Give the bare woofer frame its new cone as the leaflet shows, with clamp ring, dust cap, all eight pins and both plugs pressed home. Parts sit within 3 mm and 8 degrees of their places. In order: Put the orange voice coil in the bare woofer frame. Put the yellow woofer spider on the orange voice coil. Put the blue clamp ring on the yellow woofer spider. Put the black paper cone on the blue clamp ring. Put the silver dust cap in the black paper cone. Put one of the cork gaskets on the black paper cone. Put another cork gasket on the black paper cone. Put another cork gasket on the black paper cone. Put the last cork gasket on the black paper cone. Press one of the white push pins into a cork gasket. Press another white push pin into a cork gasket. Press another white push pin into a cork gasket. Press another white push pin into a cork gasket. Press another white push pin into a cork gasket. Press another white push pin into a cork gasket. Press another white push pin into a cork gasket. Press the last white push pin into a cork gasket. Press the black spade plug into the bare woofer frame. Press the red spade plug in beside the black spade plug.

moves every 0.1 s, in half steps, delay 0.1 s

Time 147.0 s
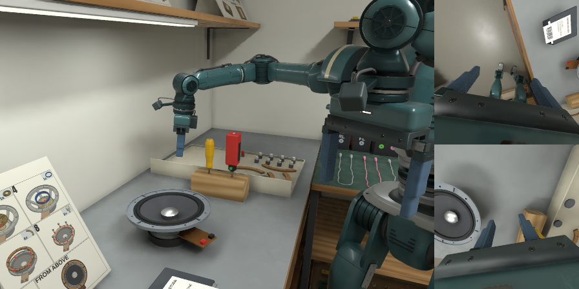C518 R476588505491600500500500600050e544525544 L553550352500600500445500583110e618511318

R527508597500522496500e546476528
R531512598500518496500
R535518596500518498500
R537522596500518498500
R537522594500518498500
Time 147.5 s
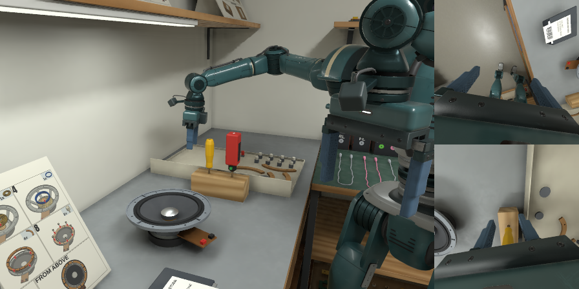C518 R484591531494600501520500598050e557517551 L553550352500600500445500583110e618511318

R543526590500516498500
R551528585500514498500
R564526575500508496500
R574524566
R581524556
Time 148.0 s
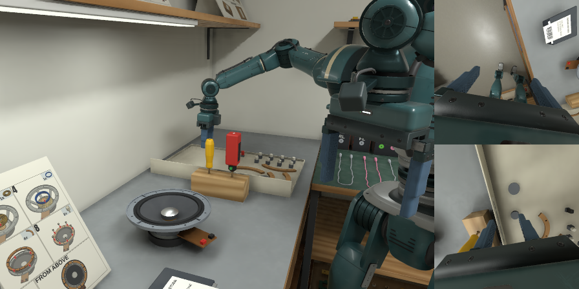C518 R497598555496600501533500594050e567511554 L553550352500600500445500583110e618511318

R583524550500500498500e555486509
R585524545
R589526543500500498500
R590530537500500498500
R586534533500500498500
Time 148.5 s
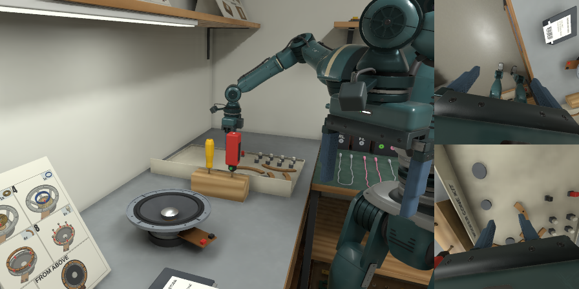C518 R521606569498600501533500594050e582507556 L553550352500600500445500583110e618511318

R574546528500500496500
R555554521
R529554512
R510546505
R502530502
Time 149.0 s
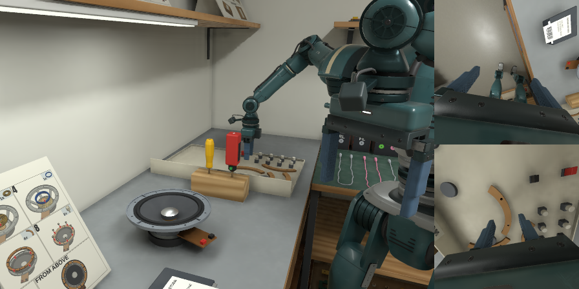C518 R538618575500600501533500594050e588510557 L553550352500600500445500583110e618511318

R500516500
R500506500
hold
hold
R500500500498500500500
hold
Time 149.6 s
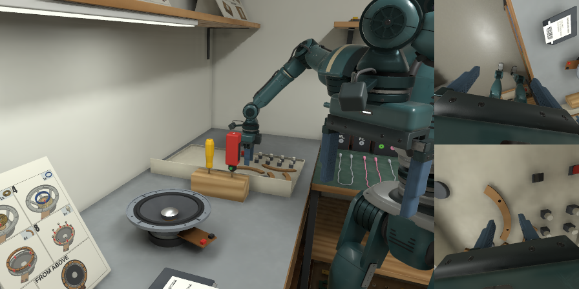C518 R538623576500600501533499594050e586512558 L553550352500600500445500583110e618511318

hold
hold
R500502500500500498478
R500508500
R500512500
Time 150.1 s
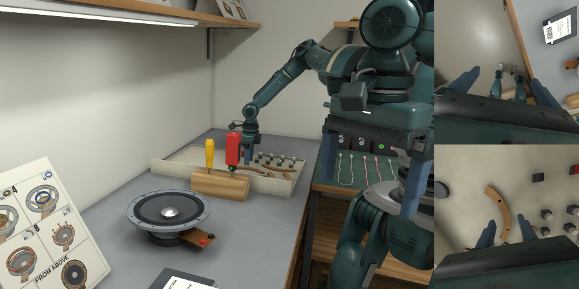C518 R538623576501600500533500594042e586513558 L553550352500600500445500583110e618511318

R500512498502500500500
R500510498
R500510500
R500510502
R500512500
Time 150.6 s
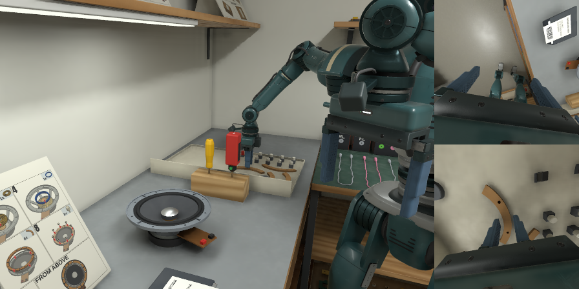C518 R538626576501600501533499594028e584514558 L553550352500600500445500583110e618511318

R500512498
R500510500
R500506500
hold
hold
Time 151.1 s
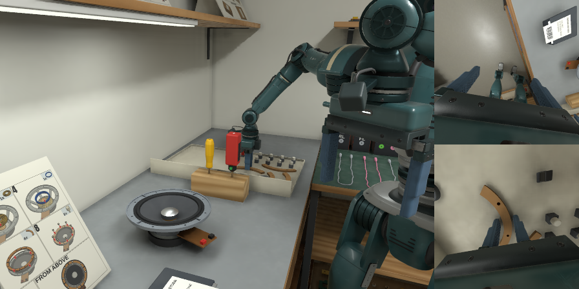C518 R538629575501600501533499594028e582516558 L553550352500600500445500583110e618511318

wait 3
R500500500500500500494
hold
hold
R500500500500500500494
hold
R500502500500500500494
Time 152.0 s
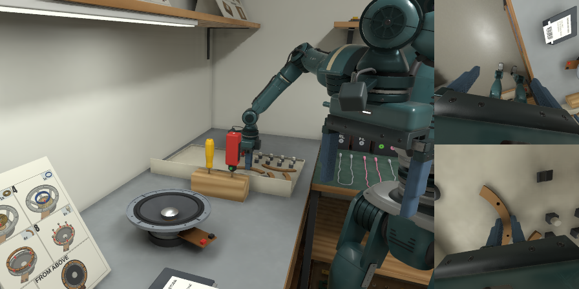C518 R538629575501600501533499594018e582516558 L553550352500600500445500583110e618511318

hold
hold
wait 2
R500488500
R502474502
R502460502500498500500
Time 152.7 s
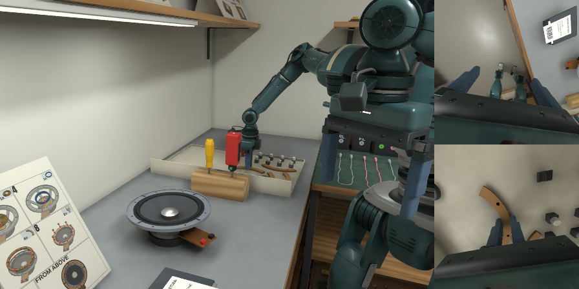C518 R538628575501600501533499594017e583515558 L553550352500600500445500583110e618511318

R498450498500494500500
R490446497500482500500
R482448493498470500500
R467452484498464500500
R455454476500464500500
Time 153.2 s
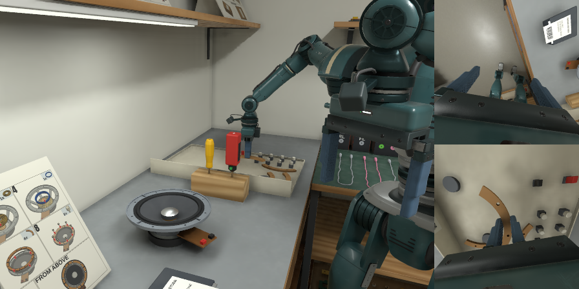C518 R536615575500600500521499598017e588508557 L553550352500600500445500583110e618511318

R440458469500464500500
R432462462500464500500
R428462458500464500500e466510500
R423464454500464500500
R421470450500464500500
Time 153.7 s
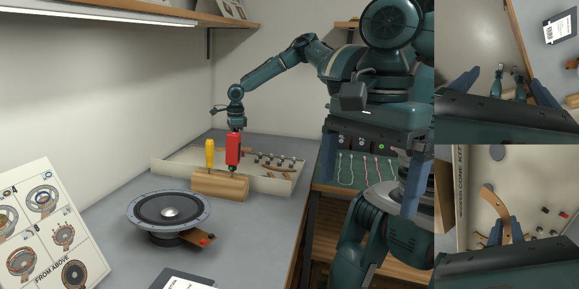C518 R520603566501600501486500599017e583507557 L553550352500600500445500583110e618511318

R421476446500464500500
R421482444500466500500
R423486446500466500500
R429490446500466502500
R435496444500466502500
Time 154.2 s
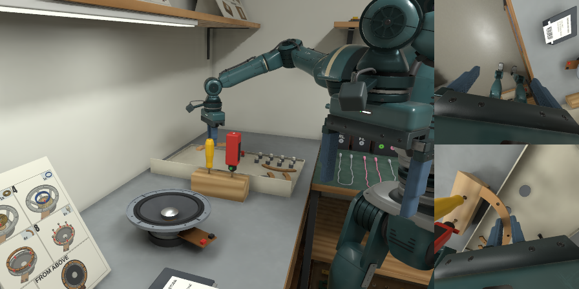C518 R498596551501600501453500588017e567513555 L553550352500600500445500583110e618511318

R432500438500470500500
R426504430500474500500
R426508426500478500500
R432508426500478502500
R436504421500476502500
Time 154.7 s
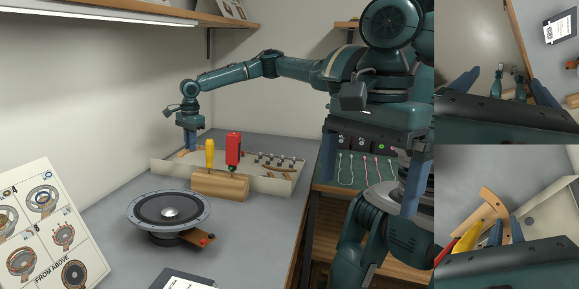C518 R479597533501600500431500572017e550522548 L553550352500600500445500583110e618511318

R439502417500476502500
R449502411500474500500
R457500406500472500500
R463500406500474502500
R465502406500476502500e455514444
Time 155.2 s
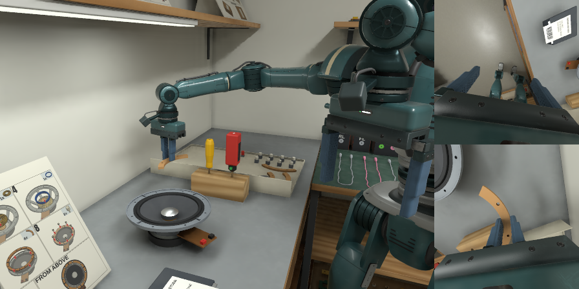C518 R464597509500600500415500553017e534532534 L553550352500600500445500583110e618511318

R469502404500476500500
R471500401500476500500
R477500401500478500500
R479496403500478502500
R479498403500474502500
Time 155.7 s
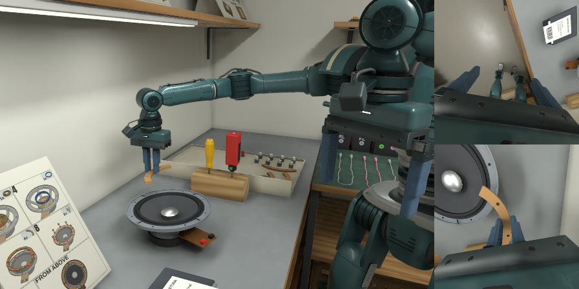C518 R455598482500600500406500533017e522536517 L553550352500600500445500583110e618511318

R478500399500472500500
R480504399500470500500
R483504407500468502500
R490506428498470500500
R493508454498472500500
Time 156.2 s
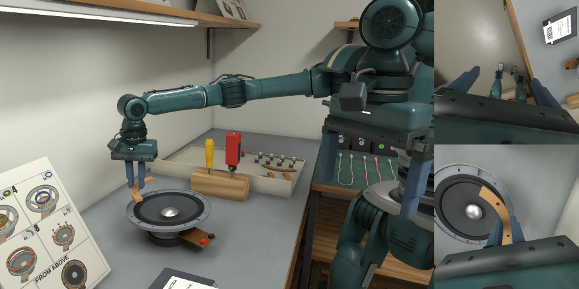C518 R450598455500600500400500506017e514538494 L553550352500600500445500583110e618511318

R497518476500480502500
R497524490500490502500
R500522498500496500500
R500514498
hold
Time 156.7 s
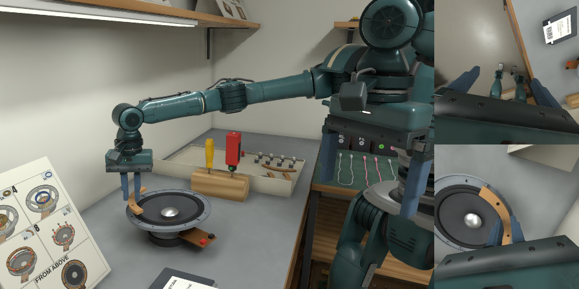C518 R449602449499600500401499490017e514540487 L553550352500600500445500583110e618511318

hold
hold
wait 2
R498508502
R496516502500500502500
R498516500
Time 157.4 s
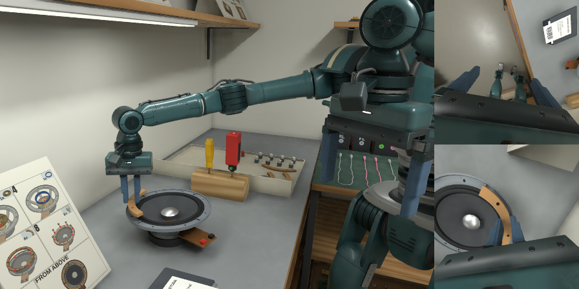C518 R449604449499600500401499490017e514541486 L553550352500600500445500583110e618511318

R498510500e498498500
R498504500
hold
R500498500498500500500
R500500500
